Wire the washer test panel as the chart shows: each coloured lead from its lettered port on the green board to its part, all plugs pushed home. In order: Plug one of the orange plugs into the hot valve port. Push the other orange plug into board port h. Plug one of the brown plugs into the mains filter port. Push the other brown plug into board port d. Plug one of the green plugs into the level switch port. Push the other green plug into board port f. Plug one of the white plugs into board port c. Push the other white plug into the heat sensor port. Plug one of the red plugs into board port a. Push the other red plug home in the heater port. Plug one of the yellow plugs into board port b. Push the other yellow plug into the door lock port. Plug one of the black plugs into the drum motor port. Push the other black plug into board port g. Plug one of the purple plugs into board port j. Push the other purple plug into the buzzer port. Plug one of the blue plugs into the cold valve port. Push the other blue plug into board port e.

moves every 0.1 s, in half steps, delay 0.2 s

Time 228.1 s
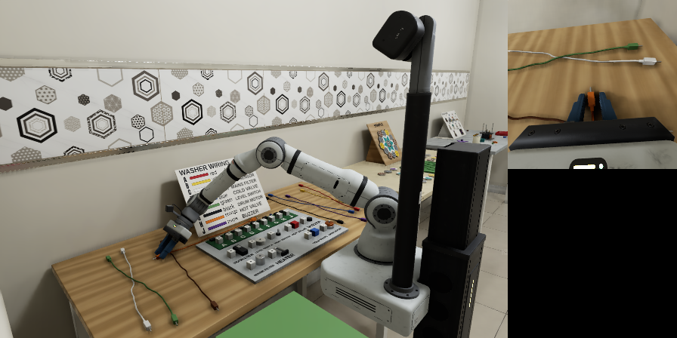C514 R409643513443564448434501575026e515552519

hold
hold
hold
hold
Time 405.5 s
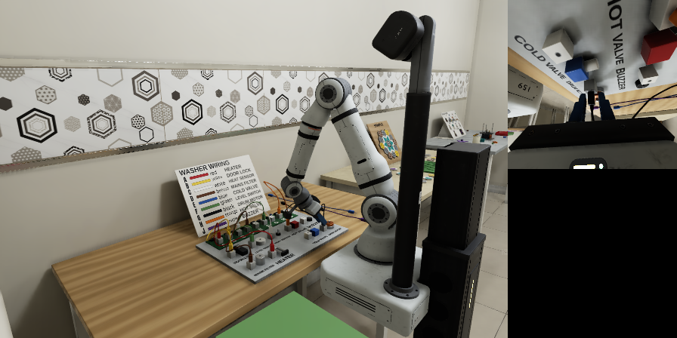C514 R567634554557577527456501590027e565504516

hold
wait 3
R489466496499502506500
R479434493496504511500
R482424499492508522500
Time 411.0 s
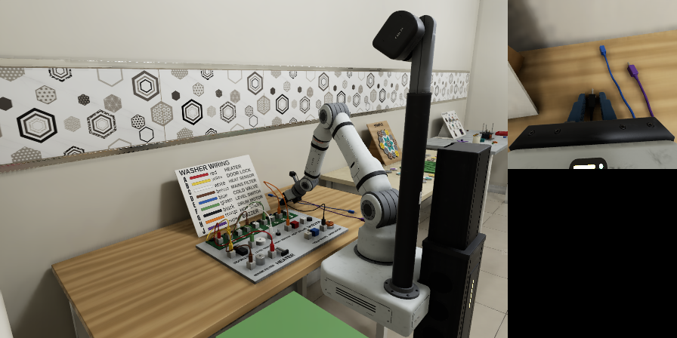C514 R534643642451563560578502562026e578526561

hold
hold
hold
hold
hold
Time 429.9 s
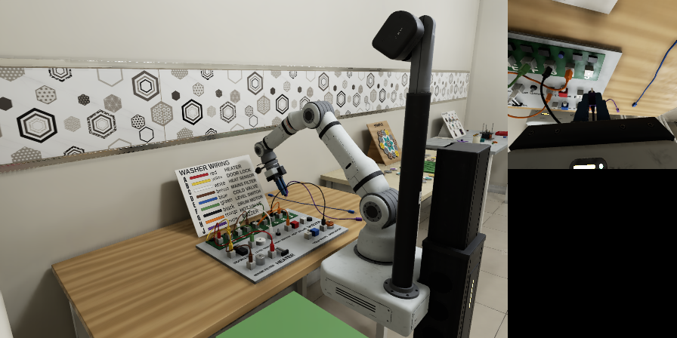C514 R533622598543585470555502583012e557526550

R500528497
R500510500
hold
hold
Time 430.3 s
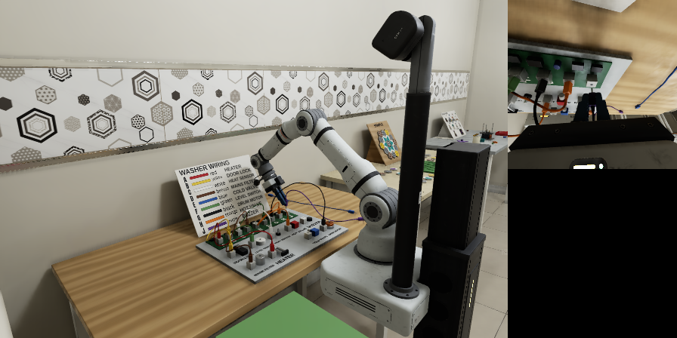C514 R533629597546583468555501583012e554531553

hold
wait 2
R503500500
hold
hold
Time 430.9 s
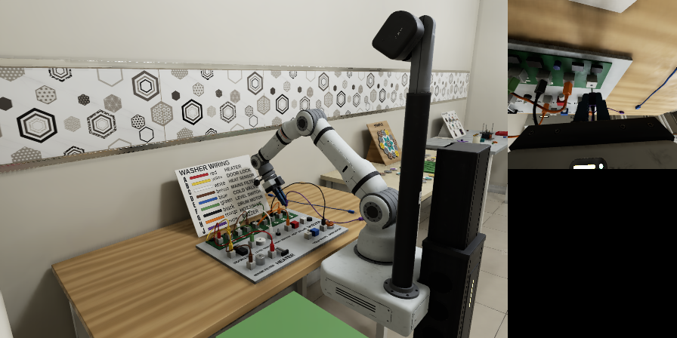C514 R533629597546583468555501583012e554531553

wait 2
R502502499
R502506496
R500508497
R499510498
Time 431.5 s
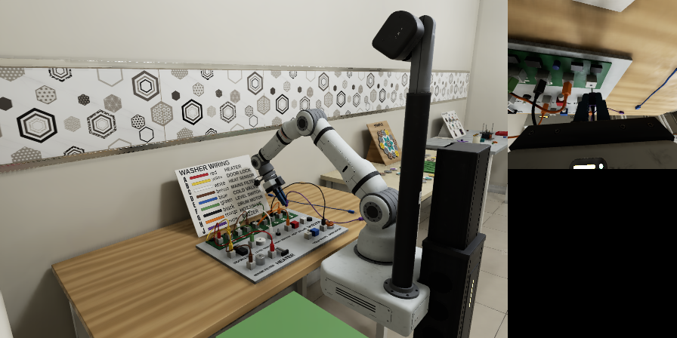C514 R534630597546583468555501583012e554531553

R499510498
R500510497
R502508499
R502510499
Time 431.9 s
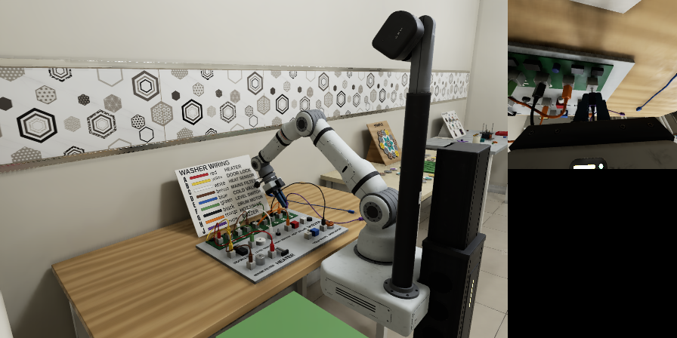C514 R533632597546583469555501584012e554532553

R502512499
R502514499
R502514499
R502516499
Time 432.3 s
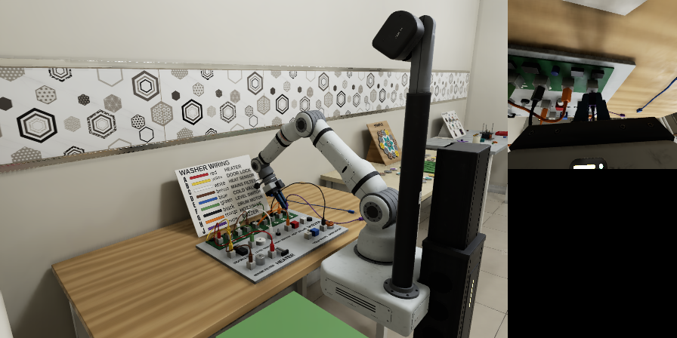C514 R533633597546583468555501583012e553532554

R502520499
R502518499500500500500
hold
R502516499
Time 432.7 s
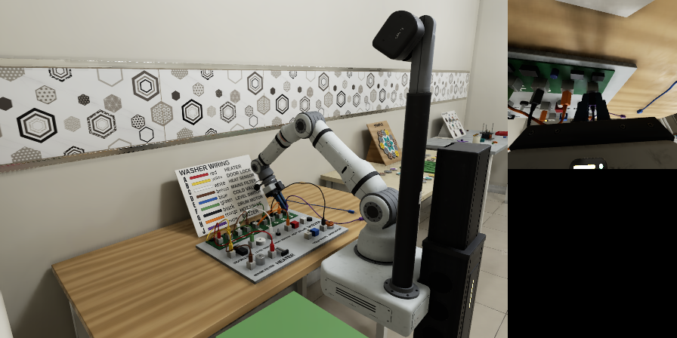C514 R533635597547582468555501583012e553533554

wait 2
R503506498
R503498498501500502515
R503496498500500500514
R503496498500500500500
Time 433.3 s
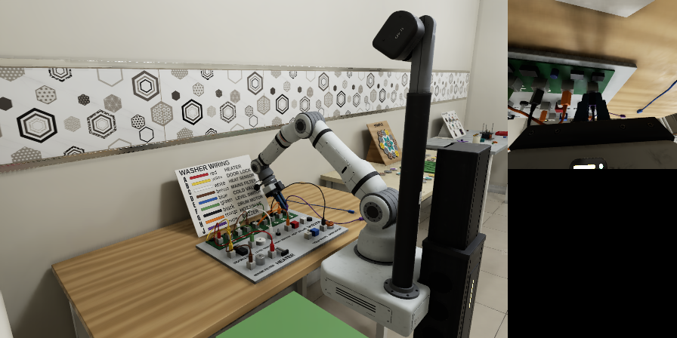C514 R533635597547583468555501584012e553533554

hold
hold
hold
hold
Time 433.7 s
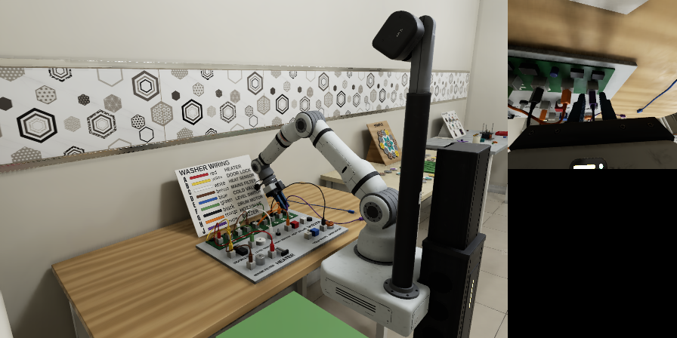C514 R534634596547583468555501584026e553533554

hold
R491464505502496503500
R485428510505490506500
R491418507507480512500
R504430502508472517500
R512440499509468521500
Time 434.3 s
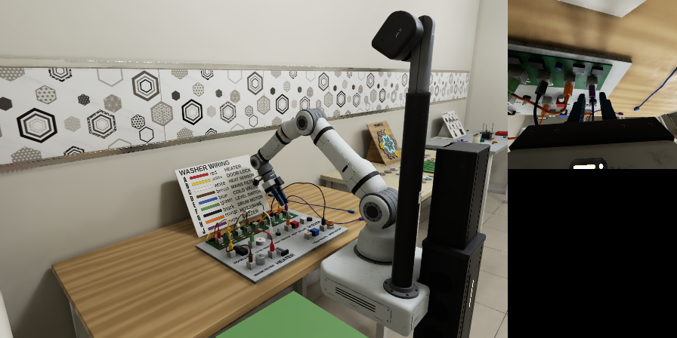C514 R532625598545585473551501586026e556526549

R516442495509468521500
R516446495507468522500
R516448498506468523500
R516446498505468522500
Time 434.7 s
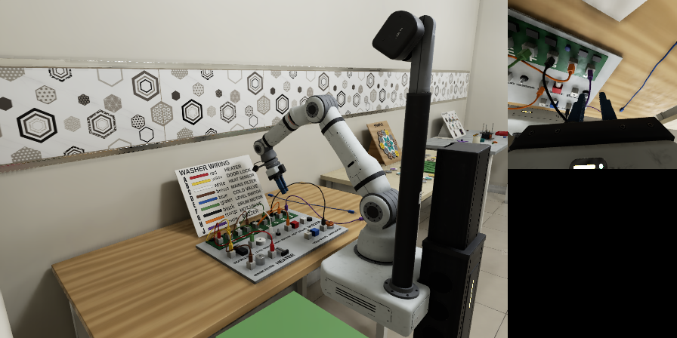C514 R534612597537592488530501595026e565513538

R516446498503468523500
R515448496500468523500
R516448498500468523500
R516448498500468523500
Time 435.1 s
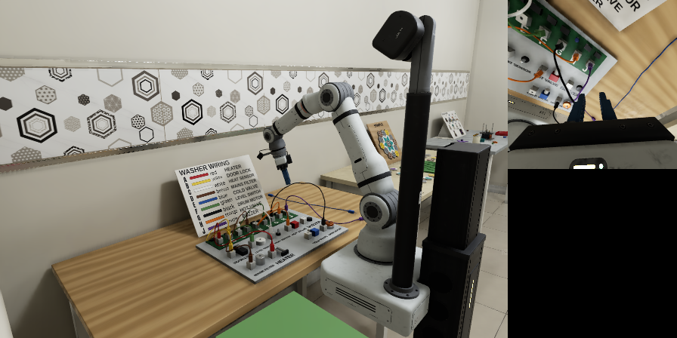C514 R537600596521598498504501600026e575504528

R515450496497468522500
R515452496496468521500
R516458498495466519500
R518470496495464517500
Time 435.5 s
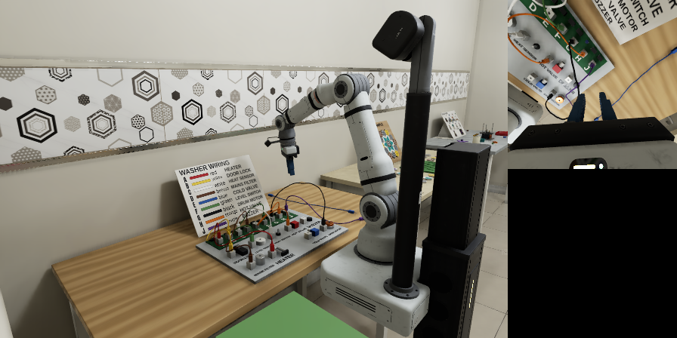C514 R540590596506600500483501599026e584500520

R518482496496464511500
R516494495496462508500
R518502494496460508500
R522510493496460508500
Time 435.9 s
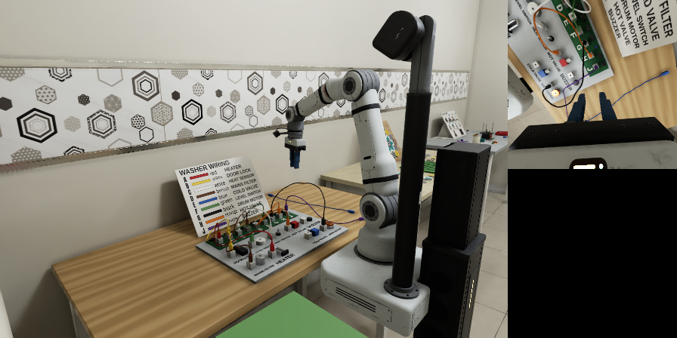C514 R544585595496600497455501589026e588498517

R523514494493462508500
R526520495492462506500
R528522493491462507500
R528522493491462507500
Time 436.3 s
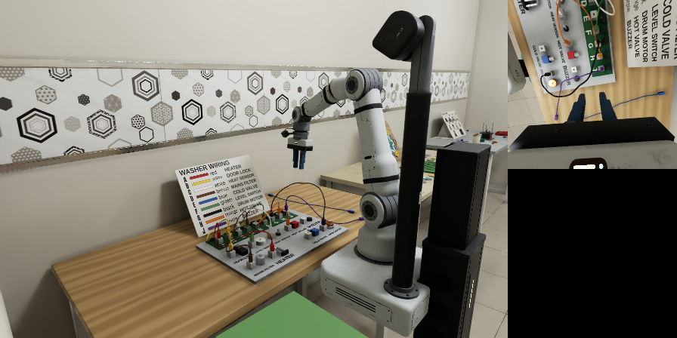C514 R549587593492599491432501573026e590498518

R528522493491462507500
R527524492491462507500
R528522490489462506500
R528522493491462505500
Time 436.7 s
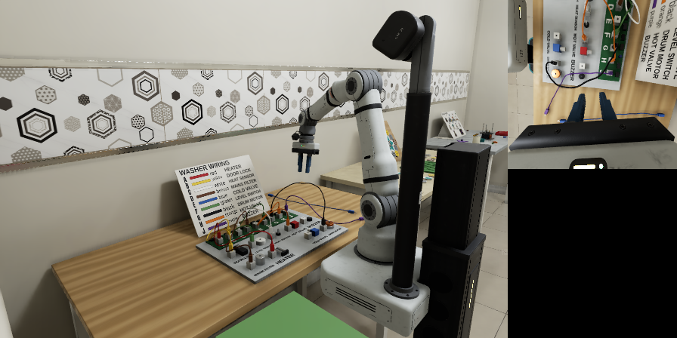C514 R554592592490598483416501554026e591499521

R529522495490462503500
R528524493488462504500
R528524493487462503500
R526524495488462501500
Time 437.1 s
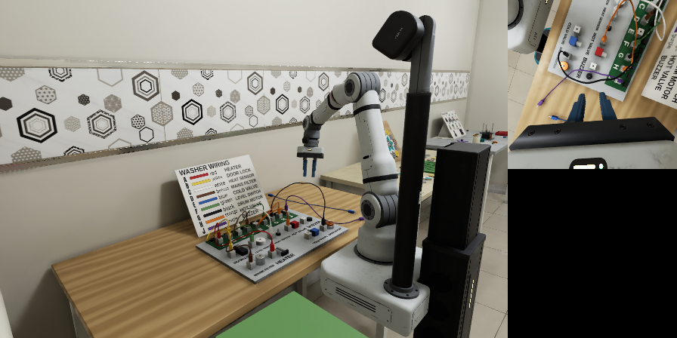C514 R560596590493596473404501529026e591501526

R525522493490462500500
R527522492489462499500
R528524490487464500500
R528524493489464499500
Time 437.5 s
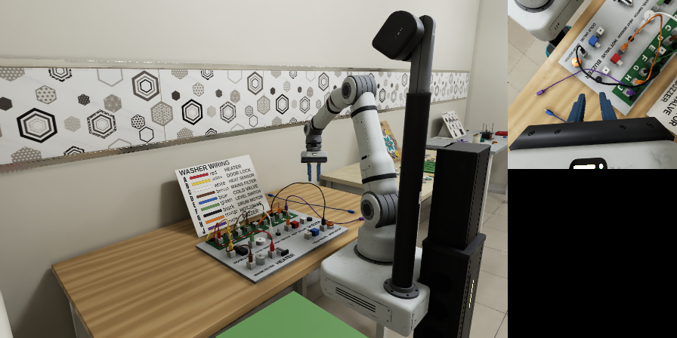C514 R566601589500593464400501502026e590503532

R529522492488462497500
R528522490489462496500
R528524493489462496500
R528522493489462496500
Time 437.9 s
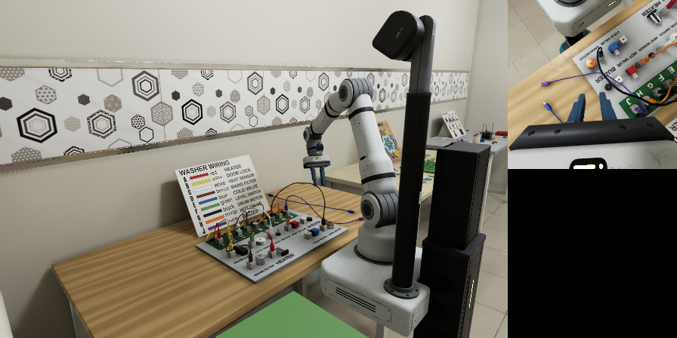C514 R572606587512590457403501475026e588505536

R525522493489462496500
R527522492489462493500
R527522492491462492500
R528522493491462492500
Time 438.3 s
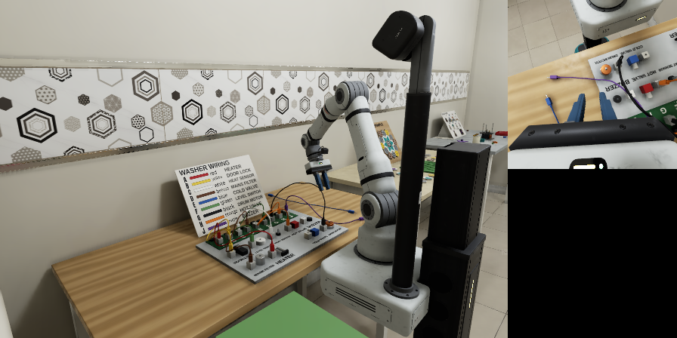C514 R579611585529585456416501446026e586508540

R528522493491462492500
R526522495491462492500
R526522495494462492500
R526522495495462491500
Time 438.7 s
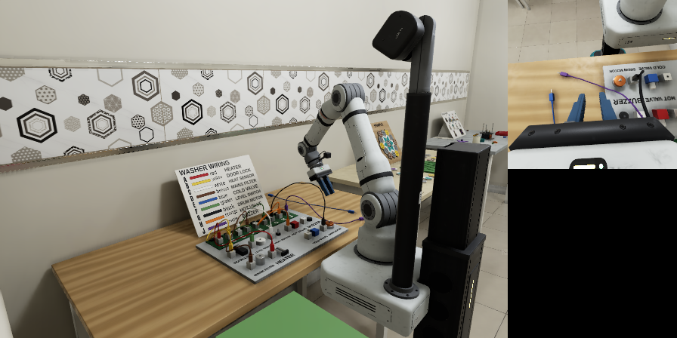C514 R584615584543581460431501428026e583509541

R525522493494460489500
R525522493494460489500
R525522493496462488500
R528522493497462490500
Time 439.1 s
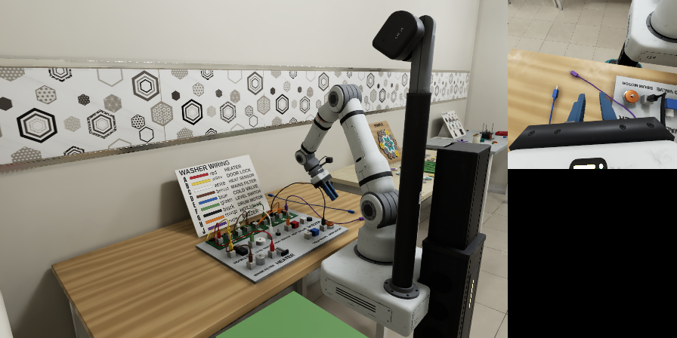C514 R590621583560575472457501410026e580510541

R527522492497462490500
R527522492499462488500
R525522493499462488500
R525522493499462488500
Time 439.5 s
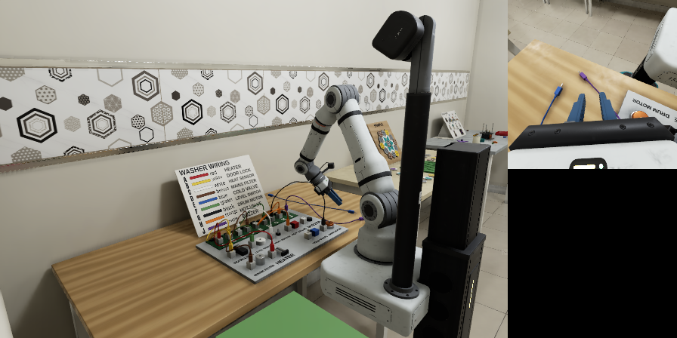C514 R595625582570570486480501402026e578510540

R527522492500462487500
R527522492501462489500
R527522492501462489500
R527522492503462488500
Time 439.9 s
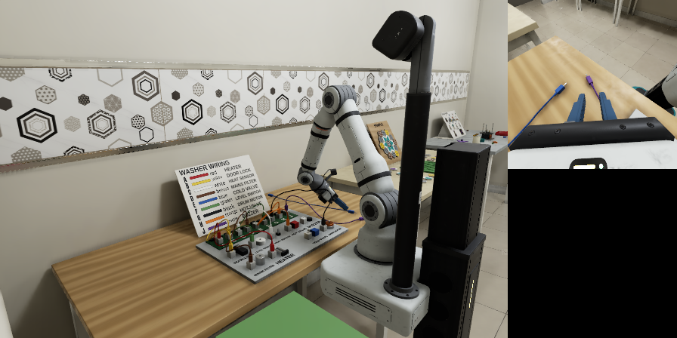C514 R601630581577563507508501400026e575510539

R525522493504464489500
R515514496503478495500
hold
R500500500500498500500
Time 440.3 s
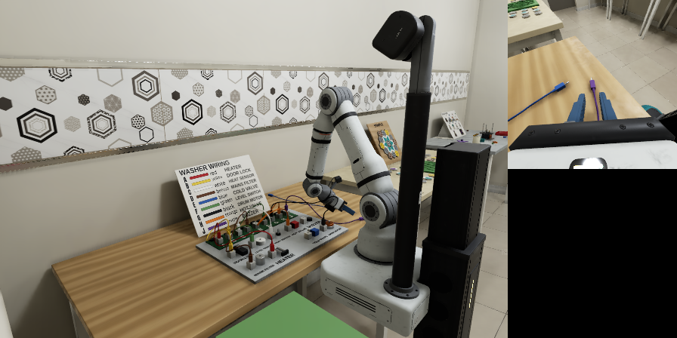C514 R606634579577557529534501406026e573512541

hold
hold
R522510505
R543520512500498500500
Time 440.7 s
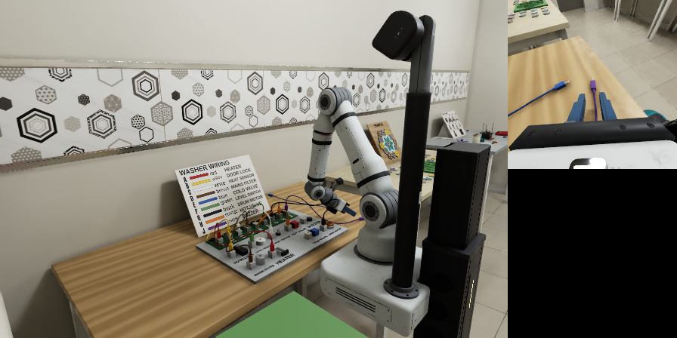C514 R606634579577557529535501406026e573512541

R551528516499496498500
R544526514500496500500
R536522513
R527520512500498500500
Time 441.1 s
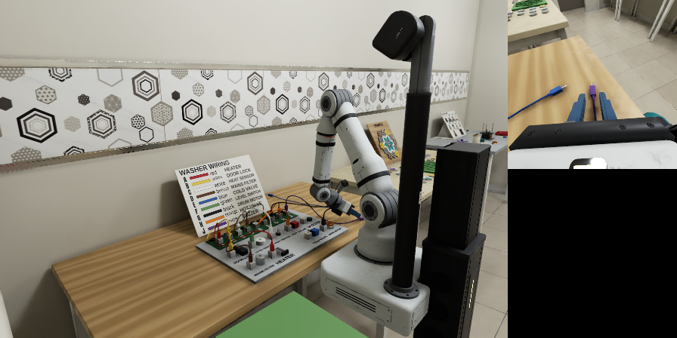C514 R614639582577557530536501407026e577515548

R516516508
R505512503
hold
R500504500
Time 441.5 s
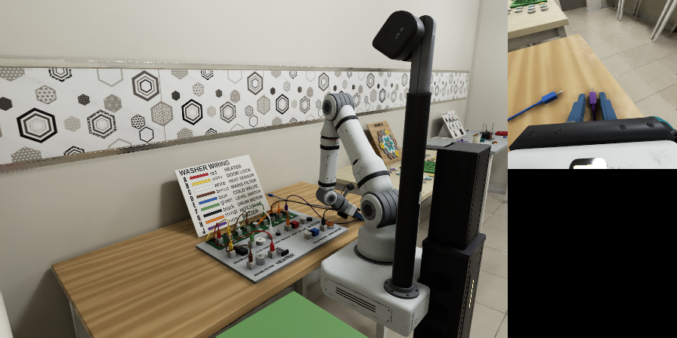C514 R619643584576557531537501407026e579518552

hold
R500504500500500500474
hold
hold
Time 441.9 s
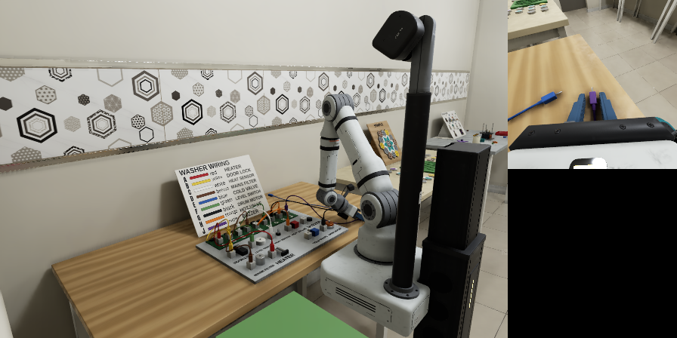C514 R619643583577556531537501407023e578518552

hold
hold
hold
hold
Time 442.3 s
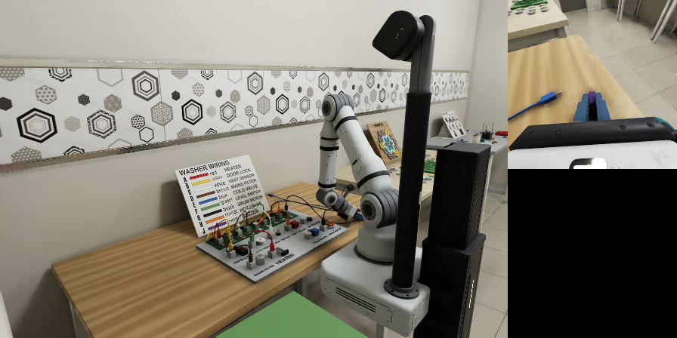C514 R619643583577556531537501407012e578518552

hold
R491476502498502507500
R479446499496504514500
R467424493493506521500
R454418490490508526500
R445414495489512531500
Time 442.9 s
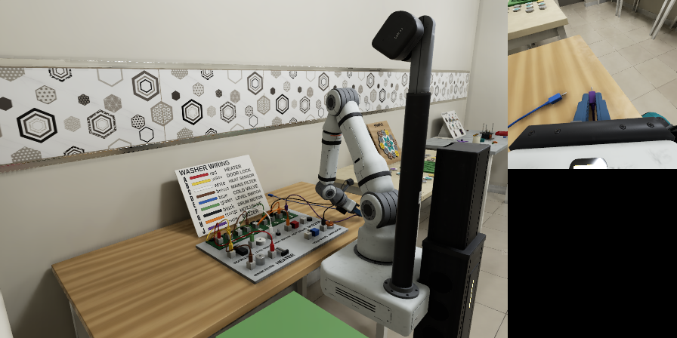C514 R615634583572563528535502406012e583508540

R439412494489514534500
R438410493489512537500
R437408494489512537500
R438408493490514539500
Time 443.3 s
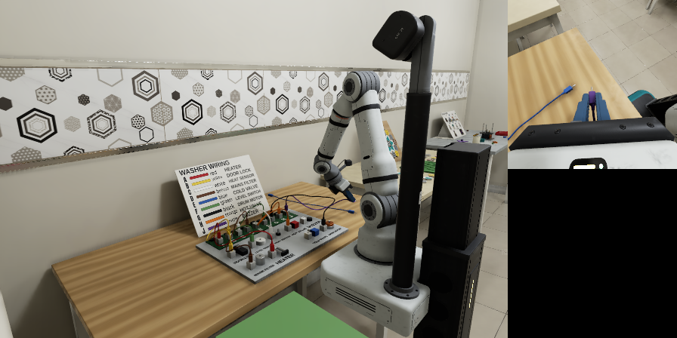C514 R603616582557580517527502404012e592497516

R438410493490514539500
R440410489491512537500
R439410487491512537500
R436416487493514539500
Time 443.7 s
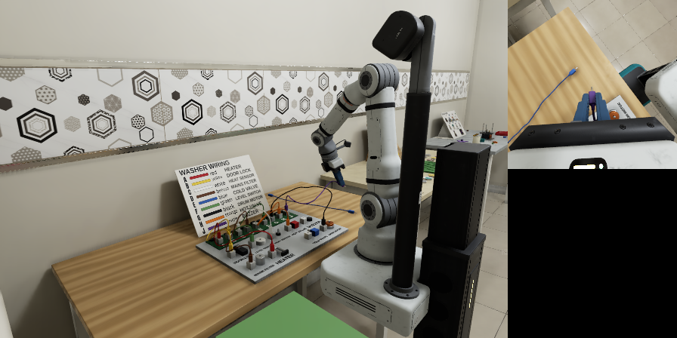C514 R589594579531595507517502401012e598494501

R433426489494514538500
R427450489495512539500
R422478488495512539500
R423516487495512539500
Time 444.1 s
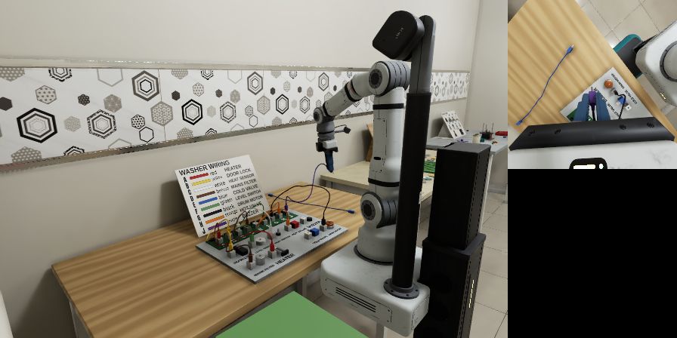C514 R576582577508600503509502400012e601494493

R432550488497510541500
R444580488497508541500
R455598492498508540500
R461610493499508541500
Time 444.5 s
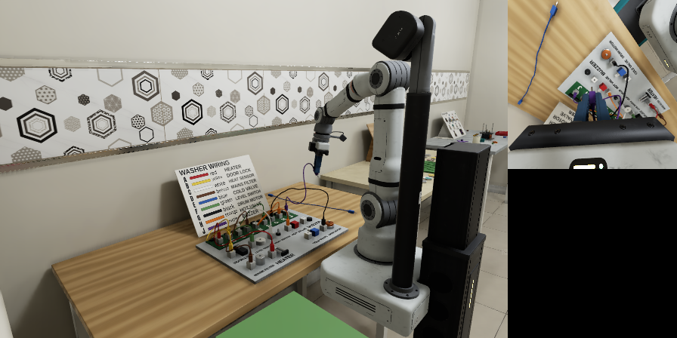C514 R561593574477597500501501400012e600494495

R465610492501508540500
R473604491500508536500
R478594495501506530500
R483584498500504523500
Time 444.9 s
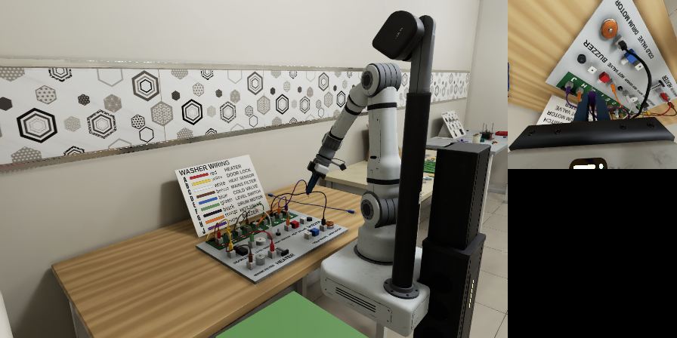C514 R554615573452588502496500400012e597495508

R488570497500504516500
R493548498
R499528498
R499512498
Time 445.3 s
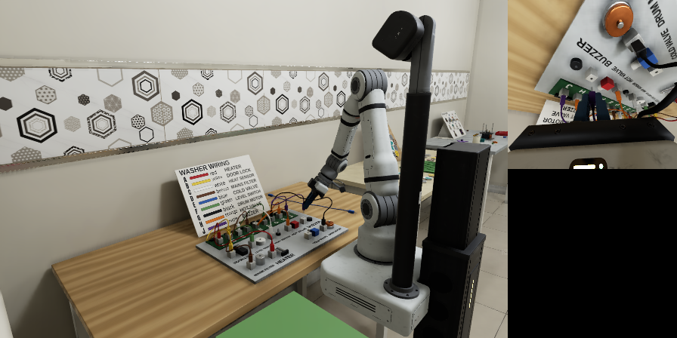C514 R551627573444583504494500400012e595499523

hold
R500500500
R502500499501500502500
hold
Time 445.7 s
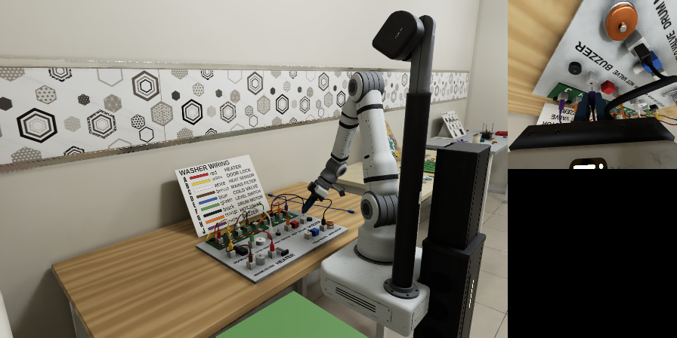C514 R551628573444583504494500400012e594500525

hold
R500500500
hold
R500504500
R500506500
R500508503
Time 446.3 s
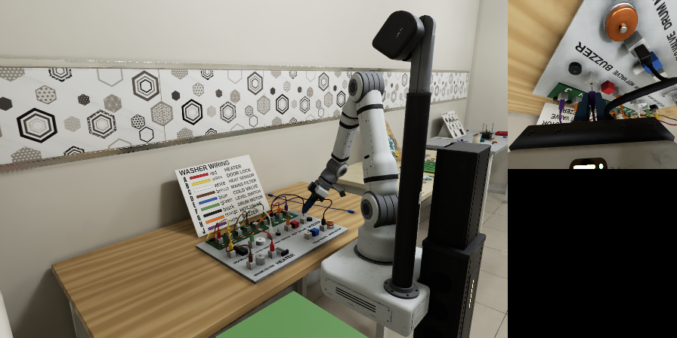C514 R552628573443582504494501400012e594500525

R500510503
R500512500
R499510498
R499508498
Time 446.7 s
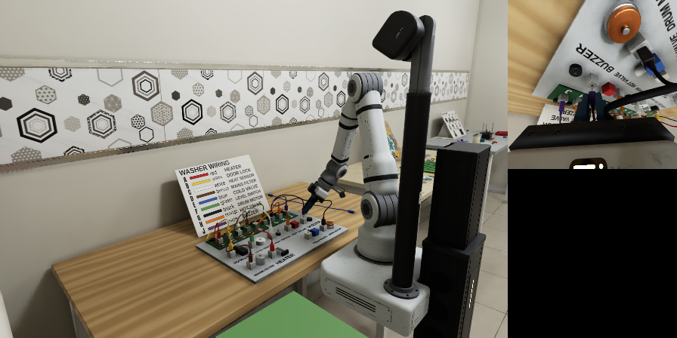C514 R551630573443582504494501400012e594501527

R500510500
R500512500
R500514500
R500514500
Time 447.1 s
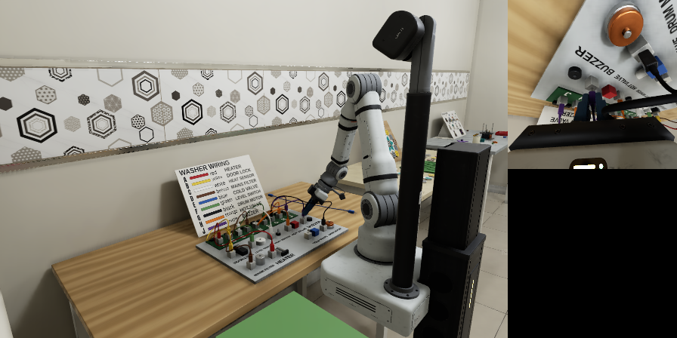C514 R551632573443582504494501400012e594502529

R500516500499500498500
R500518500
R500516500
hold
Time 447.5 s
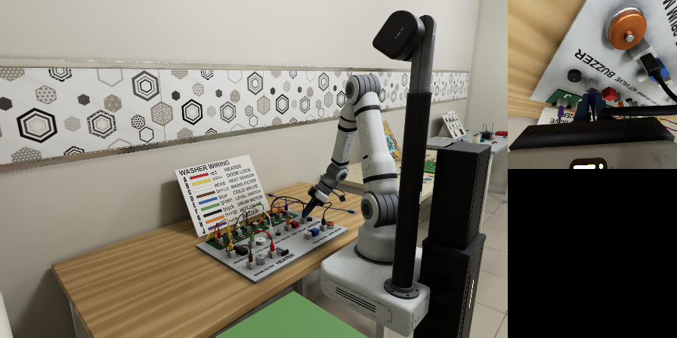C514 R551634573443582504494500400012e593502531

hold
R500504500
R500498500499500496514
R500496500
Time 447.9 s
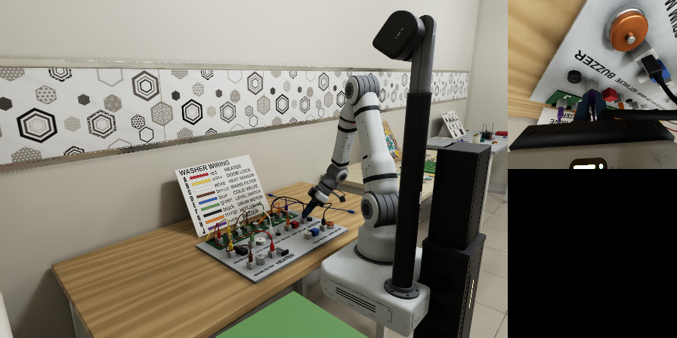C514 R551634573443582504494500400012e593502531

hold
hold
hold
hold
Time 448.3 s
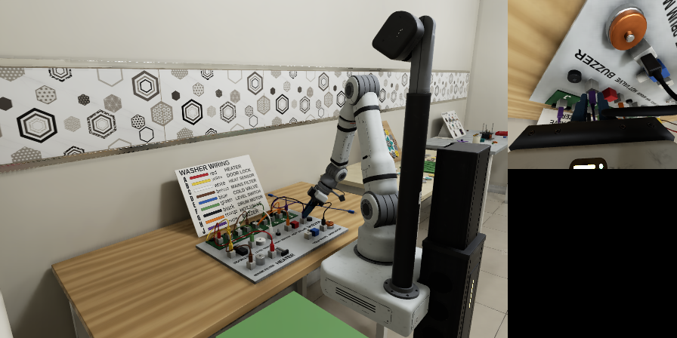C514 R551633573444583504494500400026e593502530

hold
hold
R514466502500502497500
R524432504499506496500
R522408503500510490500
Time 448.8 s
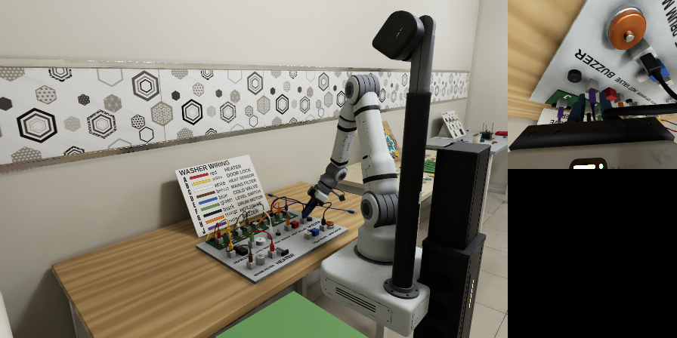C514 R553629574445583504493500400026e594501527

R515406506498514484500
R510404510498516478500
R509406511496518475500
R510402515495522474500
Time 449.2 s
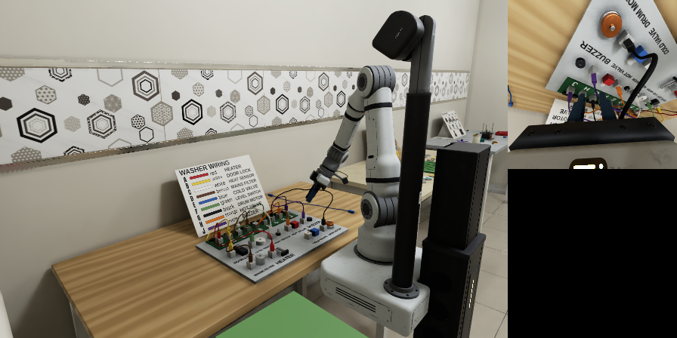C514 R556612574454588508485501401026e598495506

R509398518492524473500
R506396518492526473500
R501404517490528475500
R497428522490532477500
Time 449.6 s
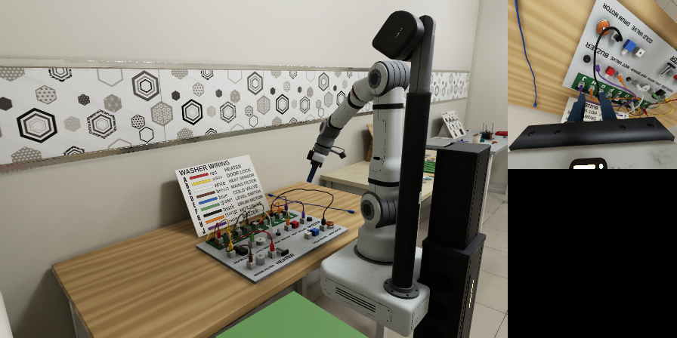C514 R558588578475596510466501406026e601494493

R497454528491534482500
R493480533492536486500
R490496533493538491500
R489506534494540492500
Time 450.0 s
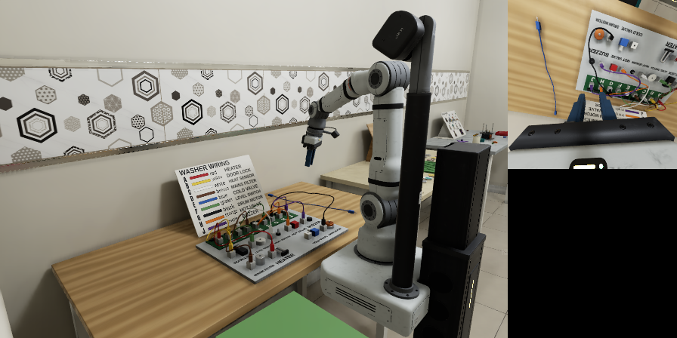C514 R557579584490599508444501417026e599494497

R490508533494540492500
R488506533494538492500
R488504533492538493500
R488506533491538495500
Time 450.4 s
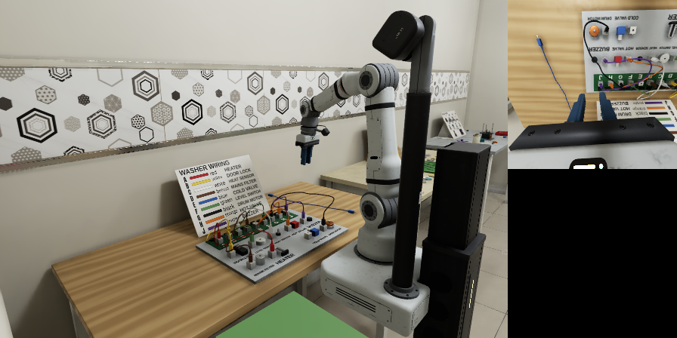C514 R554580590497600505423501436026e595495506

R489506534491538495500
R489506534492538496500
R490506536492538496500
R490508536492538496500
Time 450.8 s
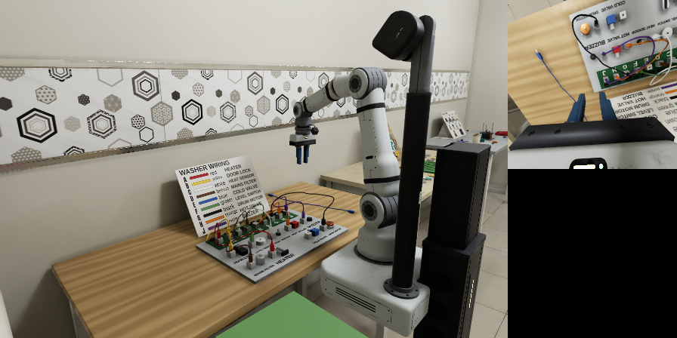C514 R552581596501600499410501457026e590498516

R487508536490538497500
R487508536490538497500
R489506534490538497500
R489506534492538499500
